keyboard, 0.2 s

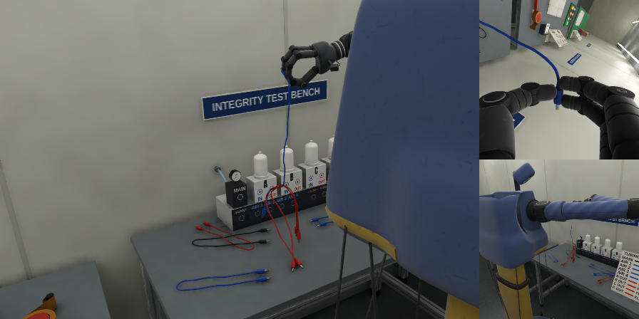R 141 157 1302, -93 32 -17, -22 -87 -44, 4, tips 0 -15 159, 15 9 160, -15 13 160. Base. Camera 799, -2 32 95, 100 6 0

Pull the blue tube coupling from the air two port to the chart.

> x4
